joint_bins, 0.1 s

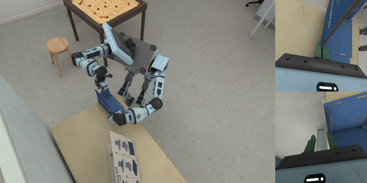R joints 135 27 -77 107 95 -106 100, 484 -96 958, 16 -6 -99, 32 95 0, 38. L joints 114 24 -67 63 -65 88 -69, 608 77 880, -24 -66 -71, -95 32 2, 3. Torso joints 283. Base. Camera 1119 544 2251, -50 -23 -83, -48 88 4

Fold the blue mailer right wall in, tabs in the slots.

132 127 124 126 130 131 127 88 129 128 128 128 128 128 129 0 127 128 128 128
